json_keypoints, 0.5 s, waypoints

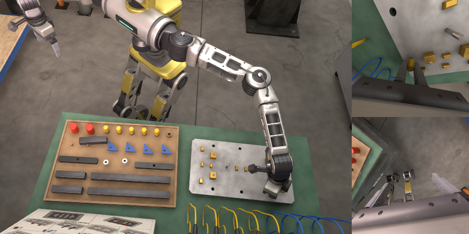R 343 -212 226, 0 0 -100, 0 -100 0, 110. L 155 791 52, -3 26 -97, -99 -11 0, 19. Base. Camera 639 666 1032, -42 -31 -85, -66 75 6
{"right": {"points": [342.9, -212.5, 346.1, 343.0, -147.5, 226.1, 343.0, -277.5, 226.1]}, "left": {"points": [157.7, 760.1, 168.3, 135.4, 788.9, 52.4, 173.8, 793.1, 52.5]}, "base": [0.0, 0.0, 0.000]}

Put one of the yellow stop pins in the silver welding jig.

{"right": {"points": [342.9, -212.6, 346.0, 342.9, -147.6, 226.1, 342.9, -277.6, 226.0]}, "left": {"points": [158.0, 760.1, 158.0, 144.9, 790.0, 42.1, 164.8, 792.1, 42.1]}, "base": [0.0, 0.1, 0.000]}
